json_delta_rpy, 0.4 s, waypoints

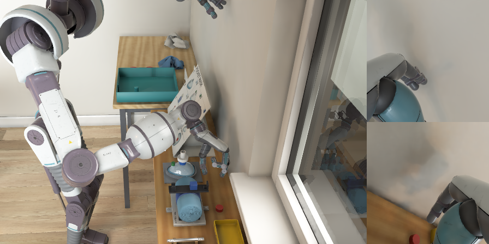R 697 -218 126, 2 -37 -93, 100 -2 3, 27, tips 21 25 153, 22 92 155, 9 54 93. L 624 168 637, 82 -6 -57, -11 -99 -4, 119, tips 21 13 152, 30 -130 154, 6 -130 154. Camera 773 -1442 1131, -14 83 -54, 98 19 4

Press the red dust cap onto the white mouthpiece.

{"right": {"position": {"x": 37.7, "y": -64.1, "z": -89.7}, "rotation": {"roll": -10.5, "pitch": 0.0, "yaw": 2.2}, "grip": 0.18, "thumb": {"thumb_x": -0.1, "thumb_y": 2.3, "thumb_z": 0.0}, "index": {"index_x": 0.3, "index_y": -4.1, "index_z": 0.0}, "middle": {"middle_x": 0.0, "middle_y": 0.0, "middle_z": 0.2}}, "left": {"position": {"x": 0.0, "y": 0.1, "z": -0.1}}}
